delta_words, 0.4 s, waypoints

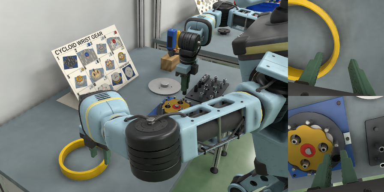R 175 575 960, 0 100 0, 54 0 84, 17. L -144 622 599, 0 100 0, 84 0 -55, 47. Base. Camera 688, 0 54 84, 100 0 0

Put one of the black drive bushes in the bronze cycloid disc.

R left 18 down 11 near 21 tipaway 0 close 17 B500500500
